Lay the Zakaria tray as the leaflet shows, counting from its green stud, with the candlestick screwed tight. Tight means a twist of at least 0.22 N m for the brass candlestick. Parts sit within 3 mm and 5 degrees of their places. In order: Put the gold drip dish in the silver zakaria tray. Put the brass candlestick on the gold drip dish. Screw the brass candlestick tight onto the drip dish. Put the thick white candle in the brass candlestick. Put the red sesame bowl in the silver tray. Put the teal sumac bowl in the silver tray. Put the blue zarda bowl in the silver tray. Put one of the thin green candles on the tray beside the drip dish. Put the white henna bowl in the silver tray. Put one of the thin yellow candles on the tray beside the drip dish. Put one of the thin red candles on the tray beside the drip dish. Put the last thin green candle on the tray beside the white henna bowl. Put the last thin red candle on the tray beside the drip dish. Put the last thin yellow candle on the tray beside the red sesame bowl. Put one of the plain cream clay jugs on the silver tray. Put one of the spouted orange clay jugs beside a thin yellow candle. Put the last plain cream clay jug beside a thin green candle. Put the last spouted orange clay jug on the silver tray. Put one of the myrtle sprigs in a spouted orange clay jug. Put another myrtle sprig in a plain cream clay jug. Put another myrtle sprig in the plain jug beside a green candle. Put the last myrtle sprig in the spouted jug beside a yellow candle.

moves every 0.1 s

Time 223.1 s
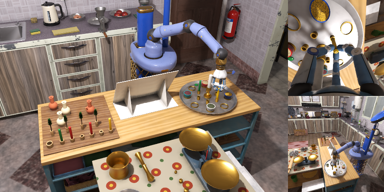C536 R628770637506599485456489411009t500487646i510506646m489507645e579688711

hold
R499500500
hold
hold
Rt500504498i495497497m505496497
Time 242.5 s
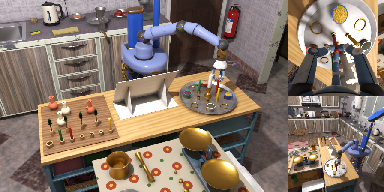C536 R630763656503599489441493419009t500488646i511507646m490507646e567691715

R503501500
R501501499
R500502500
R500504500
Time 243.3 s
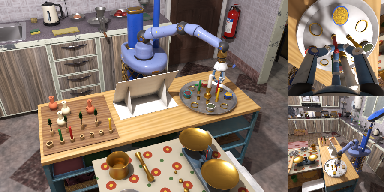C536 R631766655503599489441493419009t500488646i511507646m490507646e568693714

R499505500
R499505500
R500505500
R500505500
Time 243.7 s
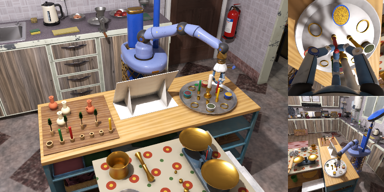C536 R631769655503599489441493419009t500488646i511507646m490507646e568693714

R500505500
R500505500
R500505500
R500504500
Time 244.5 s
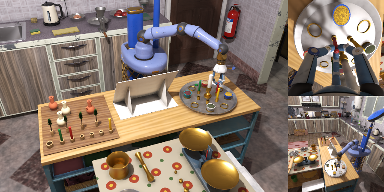C536 R631770655503599489441493419009t500488646i511507646m490507646e568694714

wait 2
Rt500504498i495497497m505497497
R500499500t500501500i499500500m501500500
Rt500499500i501500500m499500500
R500498500t500498500i501501500m499501500
Rt500498500i502501500m498501500
R500497500t500497500i502501500m498501500
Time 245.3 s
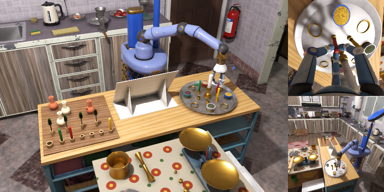C536 R631770655503599489441493419013t500486646i513508646m488508646e568694714

R499492500t500492500i507504500m493504500
R499485500t500492500m493504500
R499475500t500493500m494503500
R497465498
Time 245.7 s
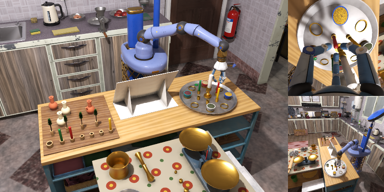C536 R631763655503599489441493419028t500478646i519511646m481511646e567692714

R493455495500502500500
R487450491499504500500
R479452485499506500500m499500500
R471459479500509500500
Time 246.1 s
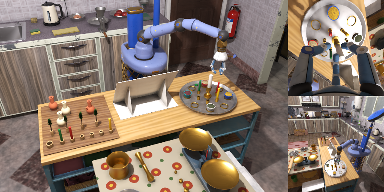C536 R626743651503599488437492423031t500476646i520512646m480512646e563685713

R464469473500511499500
R460478469499511499500
R457486468499510499500
R456494467499510499500
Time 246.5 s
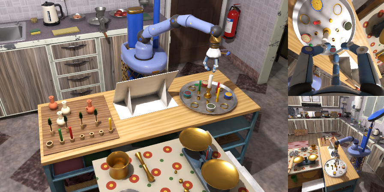C536 R609733639503599487426493434031t500476646i520512646m479512646e555677709

R455502467499510499500
R456507467498510499500
R457512467498510499500
R457517468499510499500
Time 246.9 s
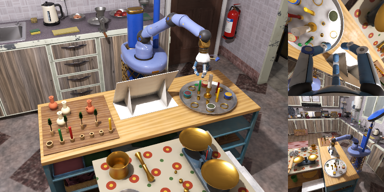C536 R590736624502599484416493446031t500476646i520512646m479512646e547674705

R457519468499511499500
R458518469498511499500
R460518470498510499500
R462517472499509498500
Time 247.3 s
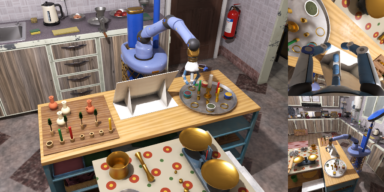C536 R571744611502598483409494460031t500476646i520512646m479512646e542675698

R469513476499507498500
R476510482499506499500
R487505491
hold
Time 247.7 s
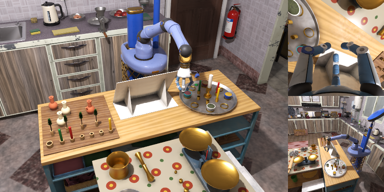C536 R561748603502598482405496468031t500476646i520512646m479512646e538678693

R500500500
hold
hold
B500497500
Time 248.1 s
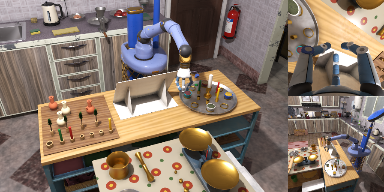C536 R561749603502598482405496468031t500476646i520512646m479512646e538678693

B500491500
B500484500
B500478500
B500472500
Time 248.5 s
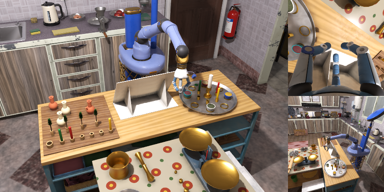C536 R555748601502598482405496468031t500476646i520512646m479512646e532678691

B500465500
B500459499
B500455499
B500451500
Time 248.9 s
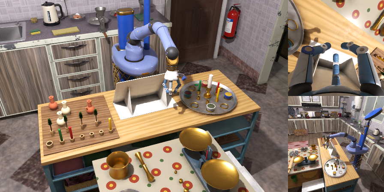C536 R538748595502598482405496468031t500476646i520512646m479512646e516678685

B500446500
B500442499
B500439499
B499437500
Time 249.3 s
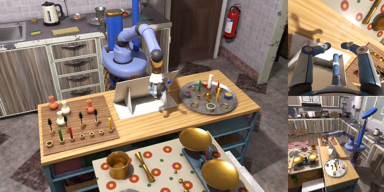C536 R515748587502598482405496468031t500476646i520512646m479512646e492678677

B499437500
B500436499
B500435499
B500436499
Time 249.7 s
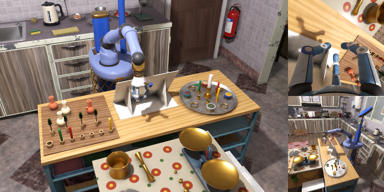C536 R488749577502598482405496468031t500476646i520512646m479512646e466678668

B500436500
B500439500
B500442499
B500446499
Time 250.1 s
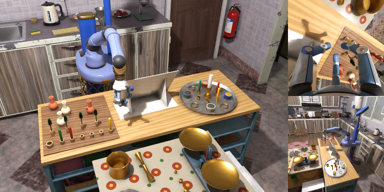C536 R463748569502598482405496468031t500476646i520512646m479512646e441678659

B500448500
B500452500
B500458499
B500464499
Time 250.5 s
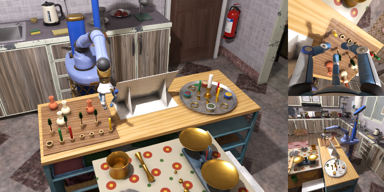C536 R443748562502598482405496469031t500476646i520512646m479512646e421678652

B500469500
B500476500
B500482500
B500488500
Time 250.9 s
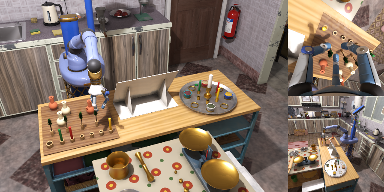C536 R432748558502598482405496469031t500476646i520512646m479512646e411678648

hold
hold
hold
hold
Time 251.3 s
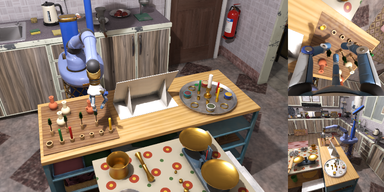C536 R432748558502598482405496469031t500476646i520512646m479512646e409678648

hold
R491500496500502500500
R480501491499505499500
R468502485499507498500
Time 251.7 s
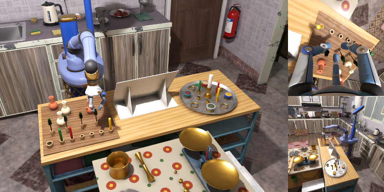C536 R427749556502598481404496472031t500476646i520512646m479512646e408678647

R459502481499509498500
R454502479499510498500
R450503477498511498500
R449506476498512498500
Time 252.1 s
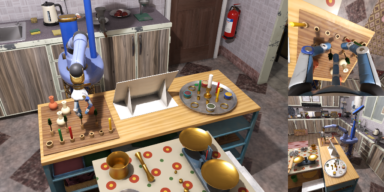C536 R408750547502598479401499486031t500476646i520512646m479512646e399680641

R450509477498512497500
R451512477498511497500
R452513478498511498500
R460516482499509498500
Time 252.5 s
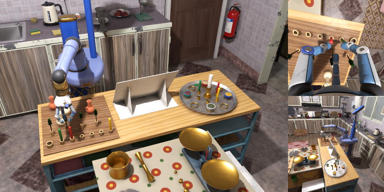C536 R386755537502597477400503504031t500476646i520512646m479512646e388687633

R472517486499506498500
R485515492499504499500
R495511498
R500506500
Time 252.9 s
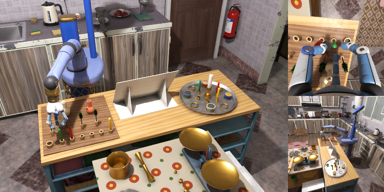C536 R378761534502597476401505510031t500476646i520512646m479512646e383692629

hold
R500500500
hold
hold
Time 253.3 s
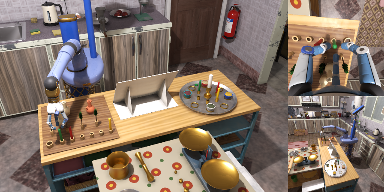C536 R379762534502597476401504510031t500476646i520512646m479512646e384692630

hold
R501510501499499500500
R501519502
R501518501
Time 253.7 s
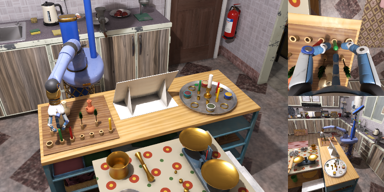C536 R379767534502597476401505509031t500476646i520512646m479512646e385692630

R500511500
R500505500
hold
R500500500
hold
Rt500502500i498499500m502499500
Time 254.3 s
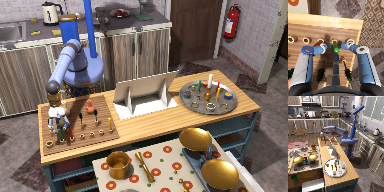C536 R379769534502597475401505509031t500476646i520512646m479512646e385693629

Rt500507500i494496500m507496500
Rt500511500i491494500m510495500
Rt500502500i497498499m503498499
Rt500505498i492496496m508496496
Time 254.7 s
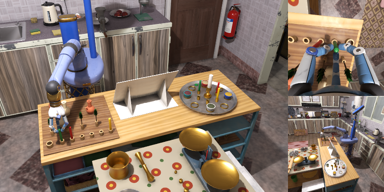C536 R379769534502597475401505509015t500485646i514508646m486508646e385693629

Rt500503500i497499500m503498500
Rt500502500i498499500m502499500
Rt500504498i496497498m505497498
Rt500507496i491494494m509495494
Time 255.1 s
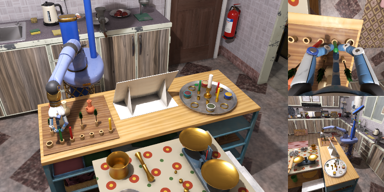C536 R379769534502597475401505509011t500485646i511507645m489507646e385693629

hold
Ri492495496m508495496
hold
hold
R500494500
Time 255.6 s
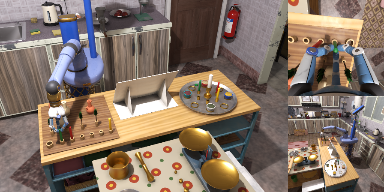C536 R379769534502597476401505509009t500486645i511506645m490506645e385693629

R500487501
R501478503
R503472507500499501500
R509468517501497501500
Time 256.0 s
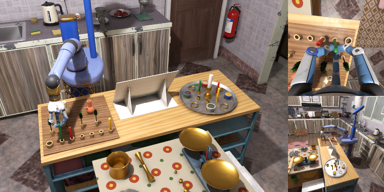C536 R380759536502597475400504508009t500486645i510506645m490506645e385688632

R516468527501496500500
R521467529501495500500
R524468528502495501500
R528469525502495501500
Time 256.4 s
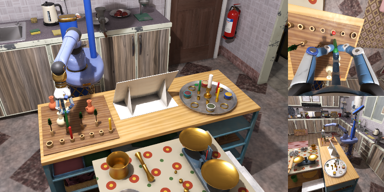C536 R389745548503597476400503501009t500486645i510506645m490506645e391674642

R531470521502495501500
R535471517502495501500
R538474512502495501500
R540477506502495500500
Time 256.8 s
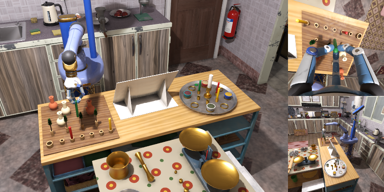C536 R405733554503598478400502493009t500486645i510506645m490506645e396668649

R539480502502495500500
R533486499502496500500
R525491498501497500500
R514496498
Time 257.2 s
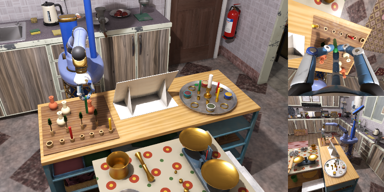C536 R418727554504598480401502488009t500486645i510506645m490506645e400673646

R504499499
hold
hold
hold
B500502500
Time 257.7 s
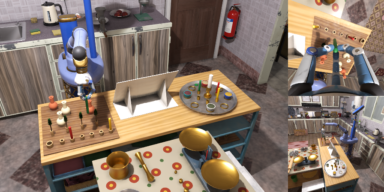C536 R418727554504598480401502488009t500486645i510506645m490506645e400674646

B500507500
B500513500
Rt500506498i492495495m509496495 B500518500
B500522500
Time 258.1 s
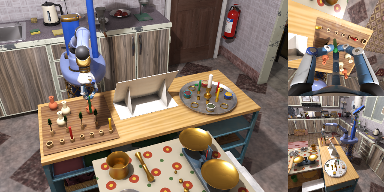C536 R423727555504598480401502488009t500486645i510506645m490506645e405674648

B500527500
B500532500
B500537500
B500541500
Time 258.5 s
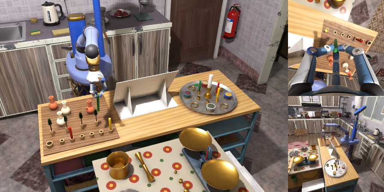C536 R436727560504598480401502488009t500486646i510506645m490506645e417674652

B500544500
B500546500
B500550499
B500553500
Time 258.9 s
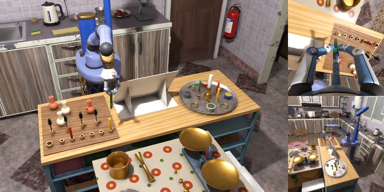C536 R454727566504598480401502488009t500486646i510506645m490506645e436674658

B500555500
B500555500
B500557500
B500558500
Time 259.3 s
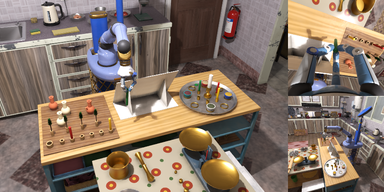C536 R477727574504598480401502488009t500486646i510506645m490506645e459674666

B500558500
B500557500
B500555499
B500554499
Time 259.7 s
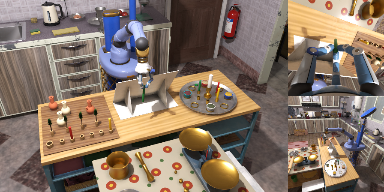C536 R501727582504598480401502488009t500486646i510506645m490506645e482674674

B500553500
B500550500
Ri493494496m508496495 B500546500
B501544500
